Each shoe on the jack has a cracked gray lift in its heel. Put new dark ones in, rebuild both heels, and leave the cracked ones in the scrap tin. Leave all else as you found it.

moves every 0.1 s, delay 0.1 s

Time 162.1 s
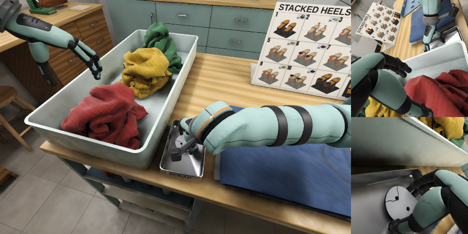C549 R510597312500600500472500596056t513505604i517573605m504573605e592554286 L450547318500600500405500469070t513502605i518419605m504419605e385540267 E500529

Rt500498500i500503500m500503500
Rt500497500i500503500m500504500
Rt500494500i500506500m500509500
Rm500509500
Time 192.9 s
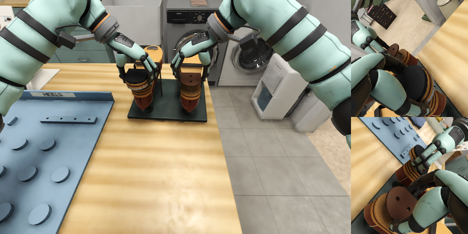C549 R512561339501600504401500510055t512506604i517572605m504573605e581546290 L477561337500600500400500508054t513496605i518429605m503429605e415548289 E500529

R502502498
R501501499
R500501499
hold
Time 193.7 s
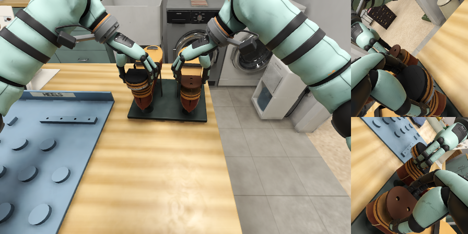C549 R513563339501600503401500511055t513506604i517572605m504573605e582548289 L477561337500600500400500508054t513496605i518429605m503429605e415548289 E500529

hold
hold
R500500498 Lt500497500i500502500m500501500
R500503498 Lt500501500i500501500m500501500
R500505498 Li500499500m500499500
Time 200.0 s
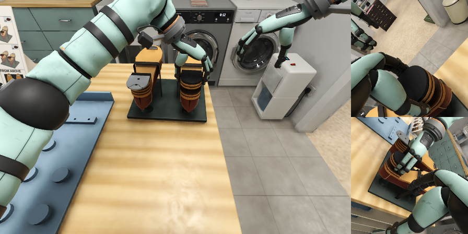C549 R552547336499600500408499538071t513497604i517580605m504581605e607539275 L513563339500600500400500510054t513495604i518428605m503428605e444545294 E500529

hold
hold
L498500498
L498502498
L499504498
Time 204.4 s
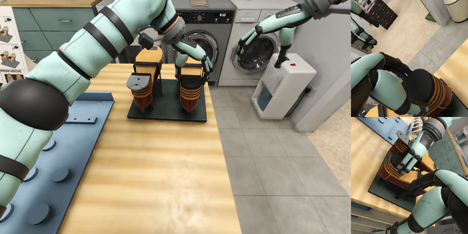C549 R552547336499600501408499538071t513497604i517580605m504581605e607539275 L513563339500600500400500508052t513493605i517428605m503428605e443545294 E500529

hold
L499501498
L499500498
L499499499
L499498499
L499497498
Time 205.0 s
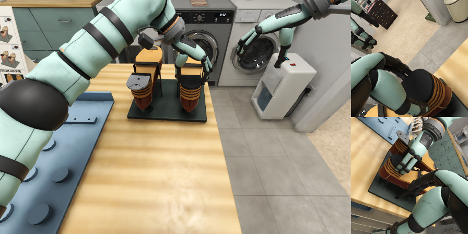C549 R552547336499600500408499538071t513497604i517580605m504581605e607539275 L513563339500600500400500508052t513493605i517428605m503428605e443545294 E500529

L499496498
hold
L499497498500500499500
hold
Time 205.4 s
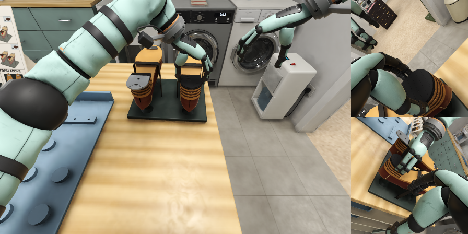C549 R552547336499600500408499538071t513497604i517580605m504581605e607539275 L513562339500600500400500508052t513493605i517428605m503428605e443545294 E500529

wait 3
L500497498
L500496498
hold
hold
L499497498500500500500t501484498i500509499m500505499
Lt500495500i500503500m500502500
Lt500501500i500499500m500499500
Lt500501500i500499500m500498500
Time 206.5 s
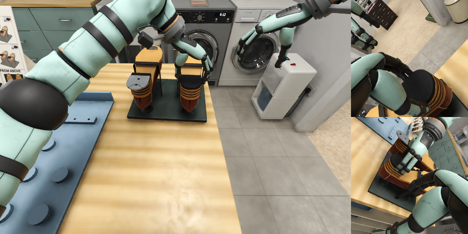C549 R552547336499600500408499538071t513497604i517580605m504581605e607539275 L513562339500600500400500508054t513494605i517428605m503428606e443545294 E500529

L499497498t500501500i500498500m500498500
Lt500502500i500497500m500497500
Lt500505500i500494500m500494500
Lt500507500i500493500m500493500
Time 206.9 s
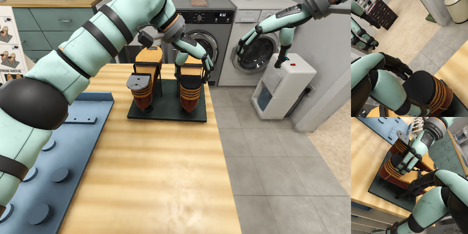C549 R552547336499600500408499538071t513497604i517580605m504581605e607539275 L513562339500600500400500508059t512497605i517425605m503425606e443545294 E500529

Lt500505500
hold
L499498498
L499493498
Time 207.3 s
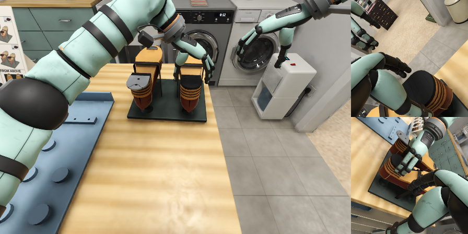C549 R552547336499600500408499538071t513497604i517580605m504581605e607539275 L513562339500600500400500508071t512503605i517419605m503419606e443545294 E500529

L498488499m501500500
L496485499
L494483498
L487488497
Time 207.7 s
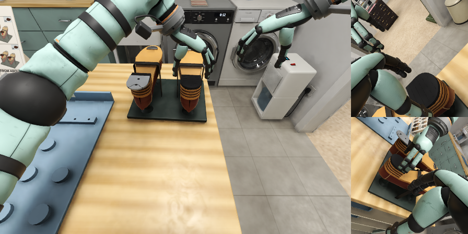C549 R552547336499600500408499538071t513497604i517580605m504581605e607539275 L512557339500600500400500508071t512503605i517419605m504419606e444542294 E500529

L479494497
L469498496
L460500496
L454500495
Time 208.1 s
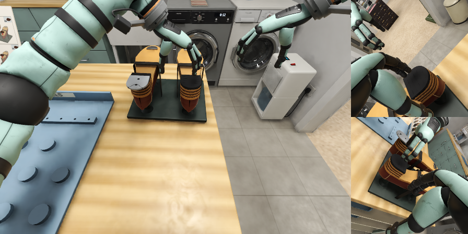C549 R552547336499600500408499538071t513497604i517580605m504581605e607539275 L501555338500600501400500508071t512503605i517419605m504419606e436542294 E500529

L453499495
L458499496
L465501496
L474505497
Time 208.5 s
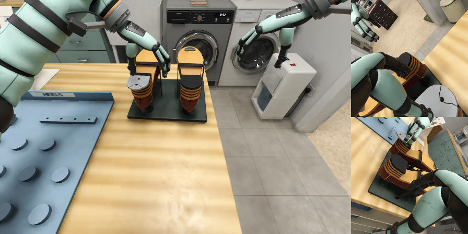C549 R552547336499600500408499538071t513497604i517580605m504581605e607539275 L483556337501600501400501508071t512503605i517419605m504419606e421545291 E500529

L483508498
L491509498
L498509498
L500505499
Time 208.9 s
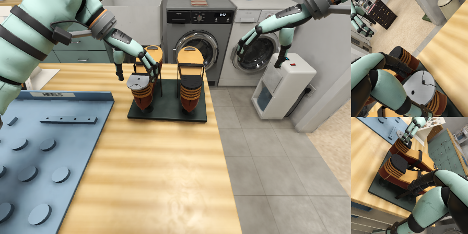C549 R552547336499600500408499538071t513497604i517580605m504581605e607539275 L476560337500600500400500508071t512503605i517419605m504419606e415548289 E500529

hold
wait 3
L500499499
L500500499
hold
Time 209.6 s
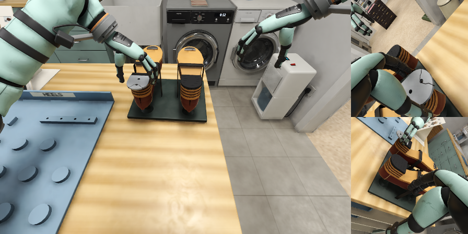C549 R552547336499600500408499538071t513497604i517580605m504581605e607539275 L477561337500600500400500508071t512503605i517419605m504419606e415549289 E500529

hold
hold
L500498499500499500500t500495500i500505500m500505500
L501498499t500490500i500510500m500510500
Lt500497500i500502500m500500499
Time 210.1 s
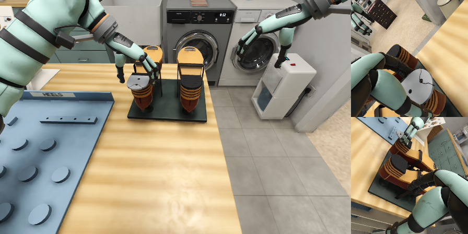C549 R552547336499600500408499538071t513497604i517580605m504581605e607539275 L477561337500600500400500507069t512502605i517420605m504420606e415549289 E500529

Li501500500m500501500
Lt500497500i500503500m500503500
Lt500497500i500502500m500503500
Li500502500
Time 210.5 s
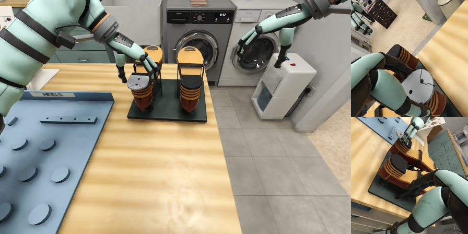C549 R552547336499600500408499538071t513497604i517580605m504581605e607539275 L477561337500600500400500507060t512497605i518425606m504424605e415549289 E500529

Lt500501500i500499500m500503500
L500494498t500498500i500502500m500502500
L499489498500499500500
L495486497500497500500t500497500
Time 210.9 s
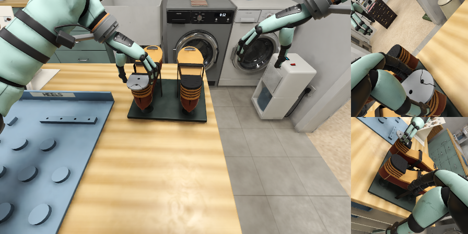C549 R552547336499600500408499538071t513497604i517580605m504581605e607539275 L477560337500600500400500507056t512496605i518426606m504427605e415548289 E500529

L490486496500493500500t500497500
L484489495500488500500
L480493493500485500500t500497500
L477494492500484500500i500502500
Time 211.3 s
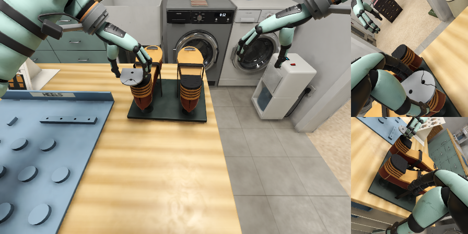C549 R552547336499600500408499538071t513497604i517580605m504581605e607539275 L473555336500600500400500496055t513495605i518427606m504427605e410546287 E500529

L476493492500483500500
L477494493500483500500
L477494493500483500500
L477494492500483499500
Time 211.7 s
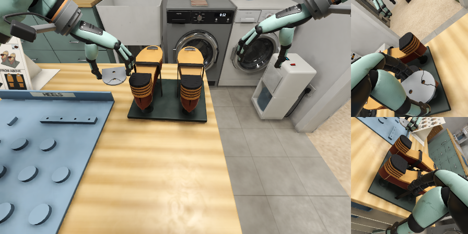C549 R552547336499600500408499538071t513497604i517580605m504581605e607539275 L463553333500600500404500470055t513495605i518427605m504427605e399545280 E500529

L477494492500483499500
L477494493499483500500
L477493493499483500500
L477494493500483500500
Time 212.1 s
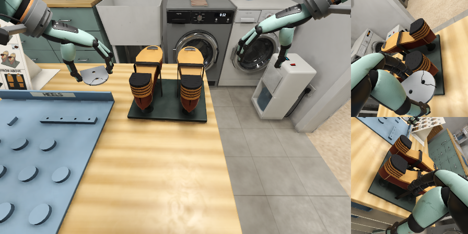C549 R552547336499600500408499538071t513497604i517580605m504581605e607539275 L453551331501600500416501446055t513495605i518427605m504427605e389542272 E500529

R500499498 L477494493500483501500
R500498494 L477494492499483501500
R501498489 L477494492500483500500
R501498480500498499500 L478494492500483500500
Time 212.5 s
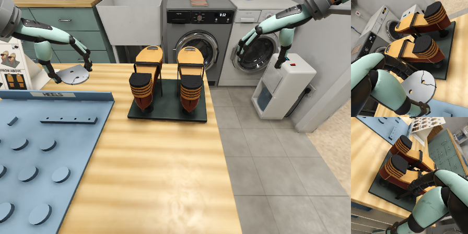C549 R552547335499600500408499538071t513497604i517580605m504581605e608539275 L442550328500600500433500426055t513495605i518427605m504427605e382538263 E500529

R501497471500497499500 L478494493500483500500
R501497468499497500500 L478494493500484500500
R501498470499497500500 L480494493500485501500
R501498477499497500500 L485495495500488500500
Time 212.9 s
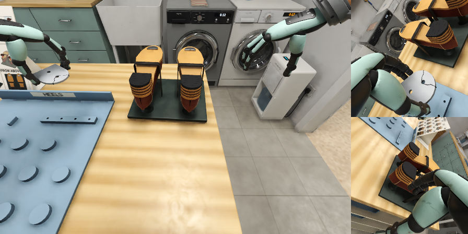C549 R552547325500600501406500535071t513497604i517580605m504581605e614539269 L432548325500600500455500411055t513495605i518427605m504427605e377534254 E500529

R501498486 L490496497500493500500
R501499493 L495498498
L499499499500499501500
hold
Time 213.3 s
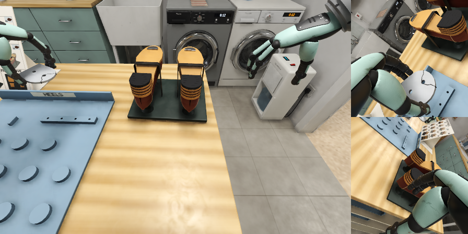C549 R553547318500600500406500533071t513497604i517580605m504581605e617539265 L427547324500600500466500406055t513495605i518427605m504427605e375532250 E500529

R500498499 L501498498500500500500
hold
hold
R501499499
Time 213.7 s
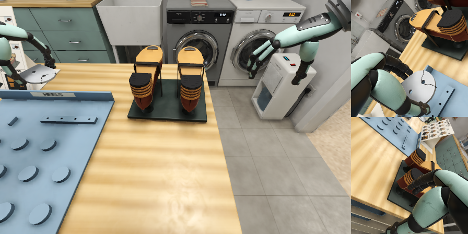C549 R553547318500600500406500533071t513497604i517580605m504581605e617538265 L427547324500600500466500406055t513495605i518427605m504427605e375532250 E500529

hold
R501498499 L500498499
hold
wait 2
B500501500
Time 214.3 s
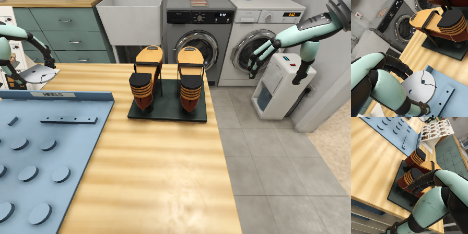C549 R553546318500600500406500533071t513497604i517580605m504581605e617538265 L427546324500600500466500406055t513495605i518427605m504427605e375532250 E500529

B500505501
B500511501
B500518502
B499524503
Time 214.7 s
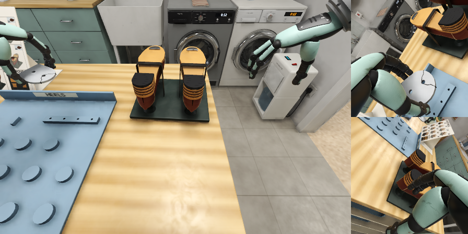C549 R553547318500600500406500533071t513497604i517580605m504581605e617538265 L427546324499600500466500406055t513495605i518427605m504427605e375532250 E500529

B499529503
B499534504
B499539505
B499544505
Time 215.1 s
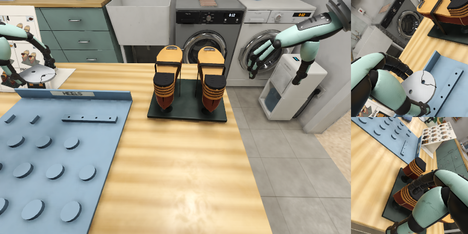C549 R553547318500600500406500533071t513497604i517580605m504581605e619538265 L427546324500600500466500406055t513495605i518427605m504427605e377532250 E500529

B499549506
B498554507
B498557507
B499560507
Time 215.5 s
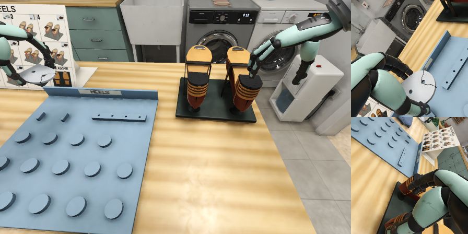C549 R553547318500600500406500533071t513497604i517580605m504581605e620538265 L427546324500600500466500406055t513495605i518427605m504427605e378532250 E500529

B499564507
B498567508
B498568508
B498569508
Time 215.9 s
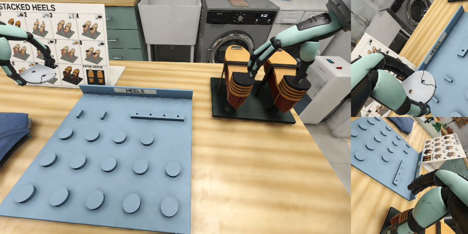C549 R553547318500600500406500533071t513497604i517580605m504581605e621538265 L427546324500600500466500406055t513495605i518427605m504427605e379532250 E500529

B498571508
B498572509
B497572509
B497572508
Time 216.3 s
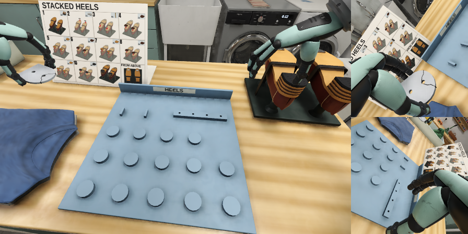C549 R553546318500600500406500533071t513497604i517580605m504581605e621538265 L427546324500600500466500406055t513495605i518427605m504427605e380532250 E500529

B498571508
B498568508
B498567508
B498565508
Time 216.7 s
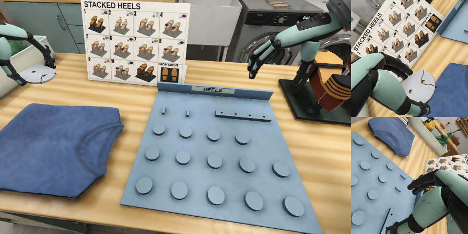C549 R553546318500600500406500533071t513497604i517580605m504581605e621538265 L427547324500600500466500406055t513495605i518427605m504427605e380532250 E500529

B498562508
B499559507
B499555506
B499551506
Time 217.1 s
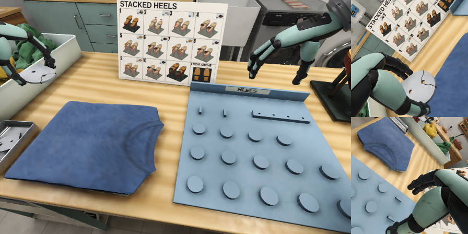C549 R553546318501600500406501533071t513497604i517580605m504581605e621539265 L427547324500600500466500406055t513495605i518427605m504427605e379532250 E500529

L502498499 B499546506
B499542505
B499537504
B499531503
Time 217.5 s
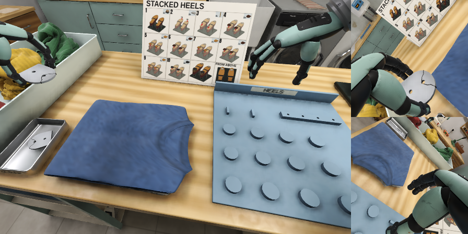C549 R553546318500600500406501533071t513497604i517580605m504581605e620538265 L427547324500600500466500406055t513495605i518427605m504427605e378532250 E500529

B499526503
B499520503
B500514502
B500508501
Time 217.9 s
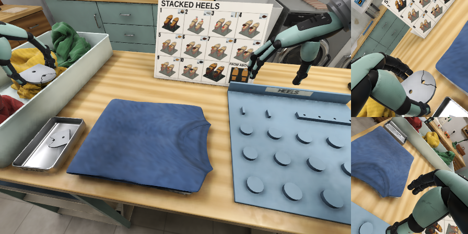C549 R553546318501600500406501533071t513497604i517580605m504581605e619538265 L427547324500600500466500406055t513495605i518427605m504427605e377532250 E500529

hold
hold
hold
hold
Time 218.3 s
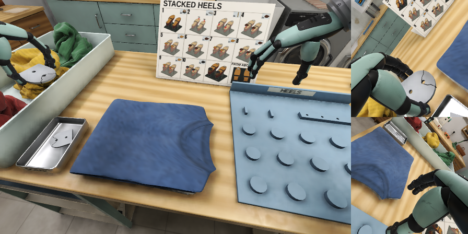C549 R553546318500600500406500533071t513497604i517580605m504581605e617538265 L427546324500600500466500406055t513495605i518427605m504427605e375532250 E500529

hold
L497500495
L494502489
L490505481500499500500
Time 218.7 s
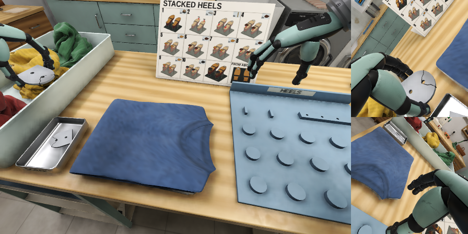C549 R553546318500600500406500533071t513497604i517580605m504581605e617538265 L426547323500600500466500406055t513495605i518427605m504427605e375532249 E500529

L485510475500498500500
L484514474
L485519475500499500500
L487525479499498500500
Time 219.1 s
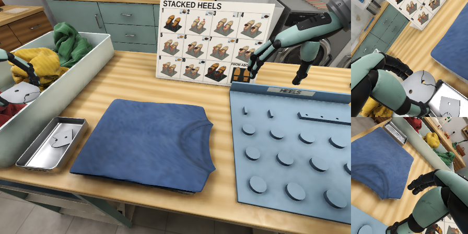C549 R553546318500600500406500533071t513497604i517580605m504581605e617539265 L420553313500600501468501405055t513495605i518427605m504427605e372526233 E500529

L489528483499498500500
L493531488
L496533492500498499500
L498534496
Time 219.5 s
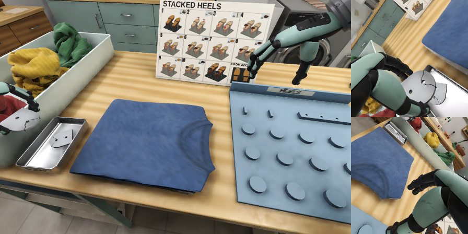C549 R553547318500600500406500533071t513497604i517580605m504581605e617539266 L416567307500600500471500404055t513495605i518427605m504427605e373518220 E500529

L499535498500499500500
L500535499500499500500
L501534499500498500500
L500532498
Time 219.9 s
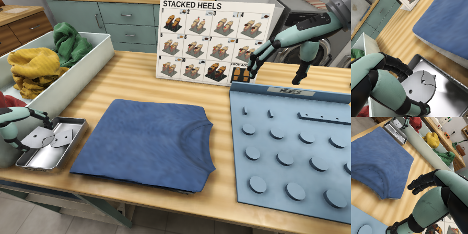C549 R553546318500600500406500533071t513497604i517580605m504581605e617539265 L415583306500600500473500404055t513495605i518427605m504427605e373519221 E500529

L500530498
L500522499
L500513499
L500505499
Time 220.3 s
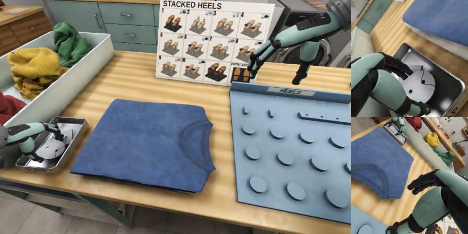C549 R553546318500600500406500533071t513497604i517580605m504581605e617539265 L415595306500600500474500403055t513495605i518427605m504427605e371524225 E500529

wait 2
Lt500498500i500501500
Lt500501500i500501500m500501500
Li500499500m500499500
Lt500502500i500498500m500498500
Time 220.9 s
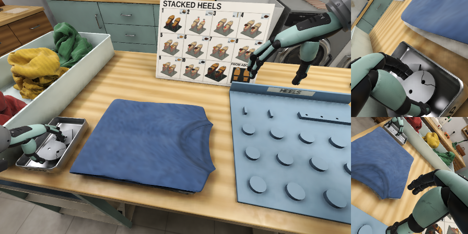C549 R553547318500600500406500533071t513497604i517580605m504581605e617539265 L415596306500600500474500403055t512495605i518427605m504427605e371524226 E500529

Lt500502500i500497500m500497500
Lt500503500i500496500m500496500
Lt500505500i500494500m500491500
Lm500491500
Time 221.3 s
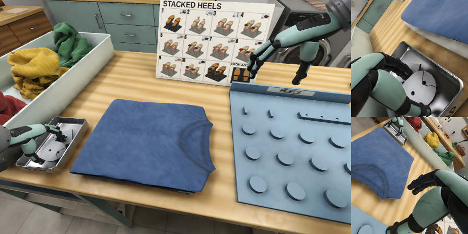C549 R553546318500600500406500533071t513497604i517580605m504581605e617539265 L415596306500600500474500403060t512498605i518424606m504425605e371524226 E500529

Lm499492500
hold
L501496499i500499500m500501500
L501491499
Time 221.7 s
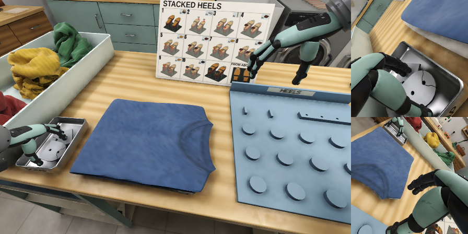C549 R553546318500600500406500533071t513497604i517580605m504581605e617539265 L415596306500600500474500403071t512502605i518420606m503416605e371524226 E500529

L500482499m500503500
L500472499
L500463499
L500455499
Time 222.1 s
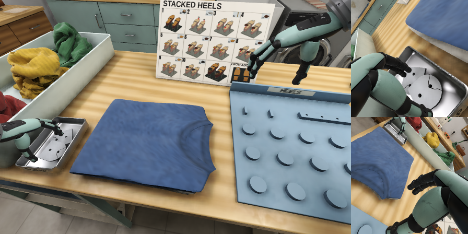C549 R553546318500600500406500533071t513497604i517580605m504581605e617538265 L415589306500600500474500403071t512502605i518419606m503418605e372521223 E500529

L500450499e501496492
L500449499
L501453499
L500460499
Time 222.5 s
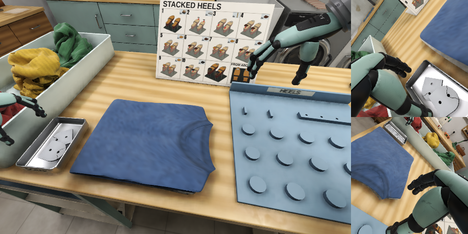C549 R553547318500600500406500533071t513497604i517580605m504581605e617539266 L415568306500600500474500403070t512502605i518419606m503419605e373518219 E500529

L500469499
L500479499
L500488499
hold
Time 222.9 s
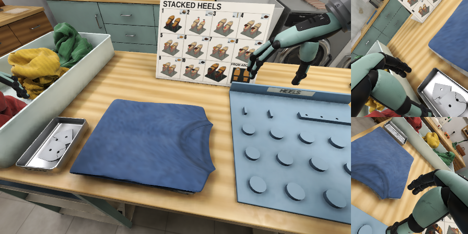C549 R553547318500600500406500533071t513497604i517580605m504581605e617539266 L415555306500600500474500403070t512502605i518419606m503419605e373518219 E500529

hold
hold
hold
hold
